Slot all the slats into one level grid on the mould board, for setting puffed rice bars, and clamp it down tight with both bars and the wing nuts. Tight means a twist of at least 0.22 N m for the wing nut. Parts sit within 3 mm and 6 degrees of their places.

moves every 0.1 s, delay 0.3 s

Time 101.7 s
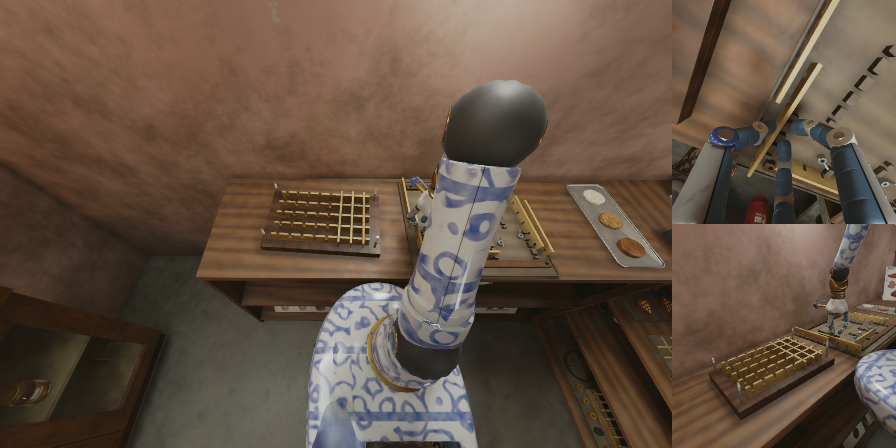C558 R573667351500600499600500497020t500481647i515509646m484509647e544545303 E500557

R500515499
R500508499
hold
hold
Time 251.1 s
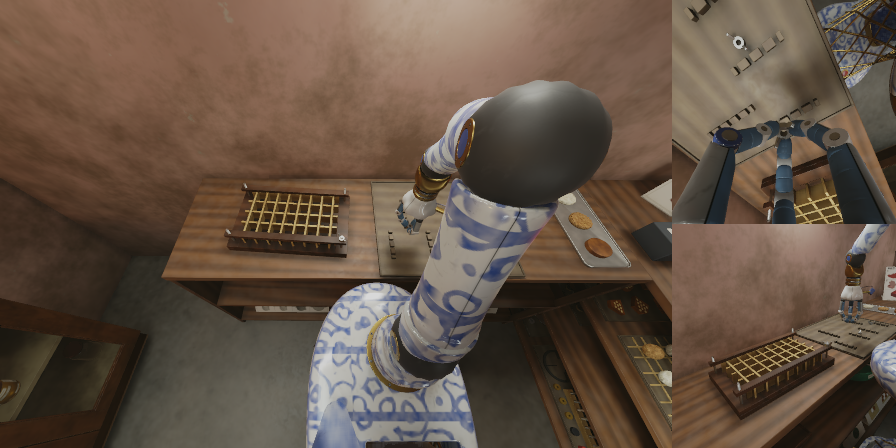C558 R550655341501600501414502449011t500485646i513507647m491506645e538536284 E500557

R434500501500477501500i485487489m512493493
R434500501500478502500
R433501500499477502500e478505508
R434501500500477501500
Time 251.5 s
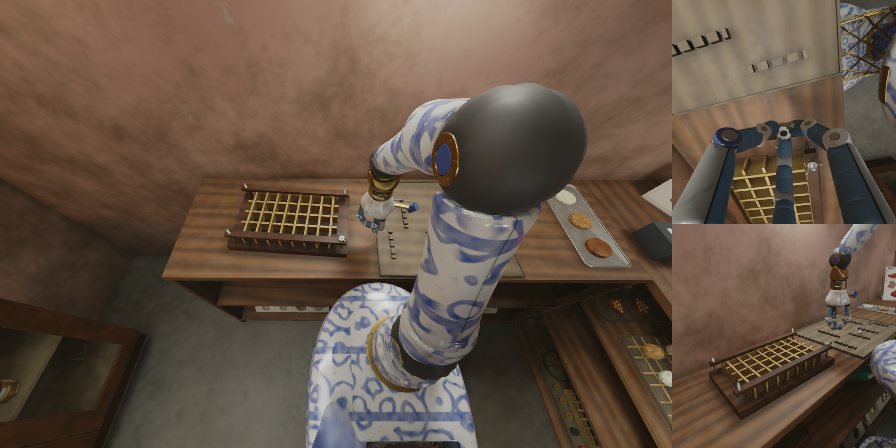C558 R523654342501600501435502424011t500485646i513507646m491506645e532536283 E500557

R433501500500477501500
R432499500500477501500
R433499499500478501500m511493494
R432500500500477501500
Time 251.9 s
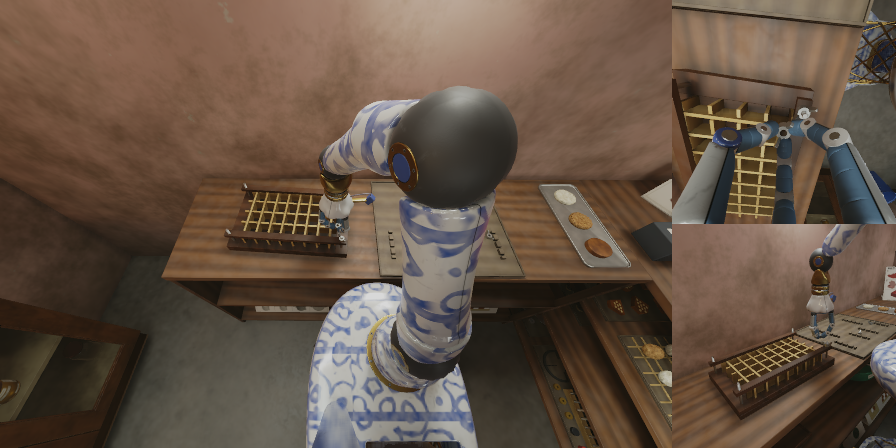C558 R495655342501600501464501407011t500485646i513506646m491506645e522538287 E500557

R435500500500477501500
R435499500500478501500
R435499500500478501500
R434500501500477501500e466525513
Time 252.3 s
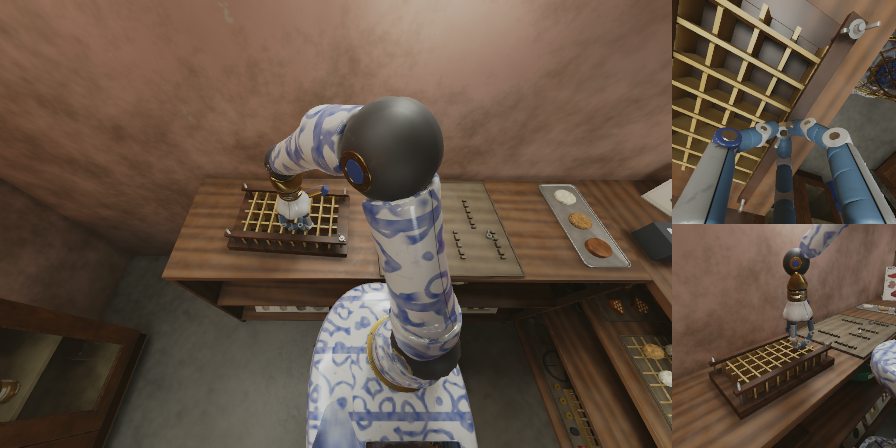C558 R467654342501600500496500400011t500485646i513506646m491505646e511544294 E500557

R434501501500477502500
R437501500500479502500
R445501501500481501500t501514493i485487489m510494494
R454501501501484501500
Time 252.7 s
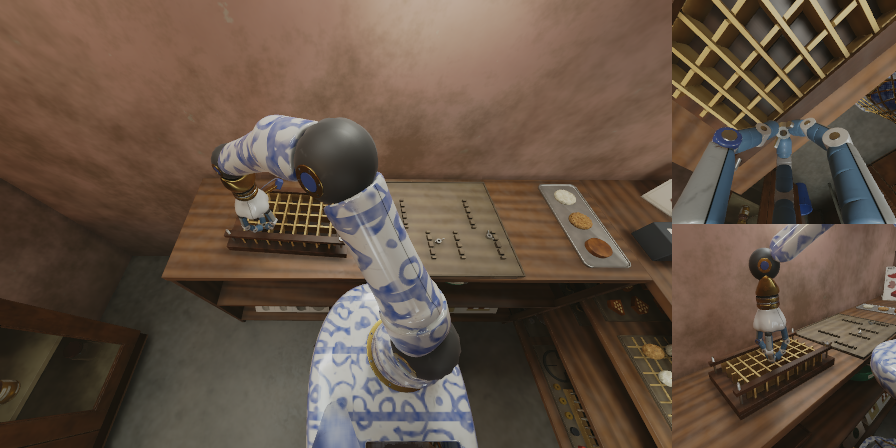C558 R440654342500600500529500404011t500485646i513506646m491505646e498555299 E500557

R465500501501488501500
R475499501501492501500
R485500500500495501500
hold
